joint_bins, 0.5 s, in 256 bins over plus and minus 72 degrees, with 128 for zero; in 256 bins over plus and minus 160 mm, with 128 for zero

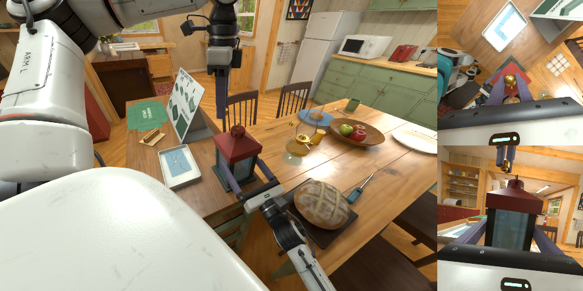R joints 29 4 -66 81 -13 12 -139, 439 259 110, 33 93 17, 94 -33 0, 112. L joints -36 124 55 98 119 -99 160, 419 332 287, 0 0 -100, 82 57 0, 31. Torso joints 403. Base. Head 45 41. Camera 130 59 499, 53 53 -66, 70 -71 0

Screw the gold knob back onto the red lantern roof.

128 128 128 128 128 128 128 209 122 141 129 123 132 135 133 1 128 128 128 128 128 128
